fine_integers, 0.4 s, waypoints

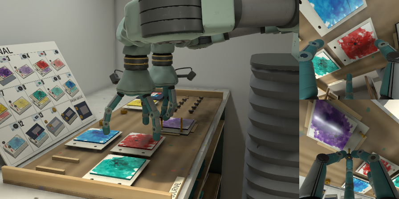R 457 57 60, 0 0 -100, 0 100 0, 14, tips 0 -16 146, 13 7 146, -12 8 146. L 477 215 68, 0 2 -100, 0 -100 -2, 131, tips 0 73 147, 64 -36 147, -63 -37 147. Base. Camera 201 937 325, 31 -92 -23, -95 -32 0
45682,5676,6016,1,-31398,4,1390,0,-1558,14606,1266,668,14572,-1246,826,14594,47731,21536,6819,-31249,-38,-49,13075,0,7344,14689,6372,-3647,14677,-6348,-3657,14698,0,0,0

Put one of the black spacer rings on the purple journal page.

45654,5690,5021,3,-31385,-6,0,0,-1187,14453,566,568,14272,-490,486,14213,47727,21533,6815,-31244,-37,-49,13058,0,7348,14688,6434,-3670,14675,-6306,-3670,14702,21,-3,0
